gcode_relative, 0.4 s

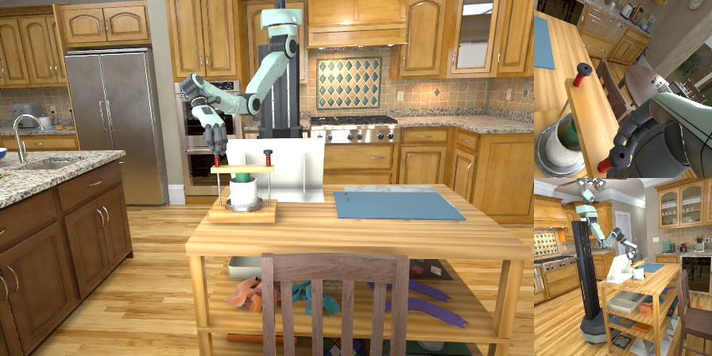R 673 -335 259, 0 -1 -100, 87 49 -1, 29, tips 20 32 149, 31 81 150, 8 79 150, -13 48 80. Base. Camera 1943 -246 496, -96 7 -27, 9 100 -3

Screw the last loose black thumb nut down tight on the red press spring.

G91 G1 X0.1 Y0.1 Z0.1 A0.2 B-0.2 C8.8 S9.2
M100 (thumb) 1.7 22.5 -7.3
M100 (index) -1.8 -10.0 -3.7
M100 (middle) -1.1 -9.2 -4.4
M100 (ring) 0.0 -0.1 -3.4
